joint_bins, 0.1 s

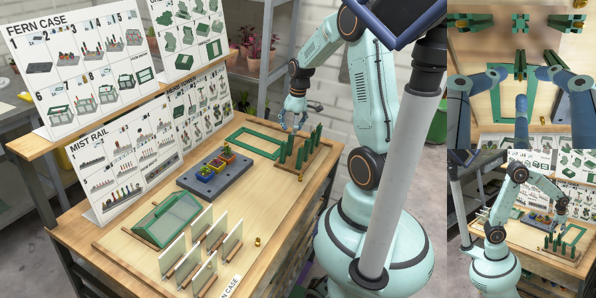R joints 40 18 115 4 44 -102, 335 -273 151, 0 0 -100, 51 86 0, 42, tips 0 -29 147, 25 14 147, -25 14 147. Torso joints 321. Base. Camera -25 793 810, 44 -69 -57, -84 -54 0

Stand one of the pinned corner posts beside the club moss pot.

128 129 129 128 126 128 75 128 128 128 128 128 128 128 128 128 128 128 128 128
